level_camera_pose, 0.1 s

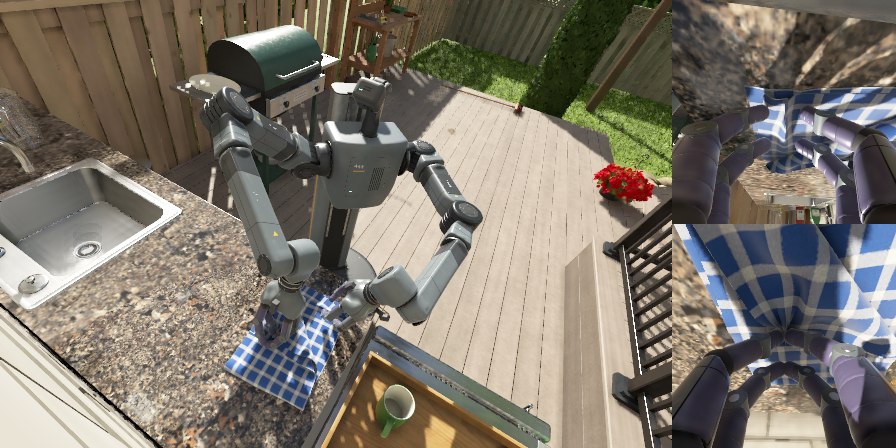R -57 832 396, -20 93 -31, 87 2 -49, 0, tips 22 -8 176, 22 10 176, -22 6 177, -22 -6 177. L 116 829 490, -41 88 23, -44 3 -90, 34, tips 22 27 176, 22 -27 176, -22 -25 176, -22 24 176. Camera 864, 10 69 71, 99 -14 0
R486708349480593469587502451000t500500500i500500500m500500500r500500500 L529707372459588523456503410034t500500500i500500500m500500500r500500500

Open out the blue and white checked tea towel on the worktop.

R486708349480593469587503451000t500524487i500464478m500462475r500538475 L529707373458588522456502410033t500499500i500500501m500499500r500501500
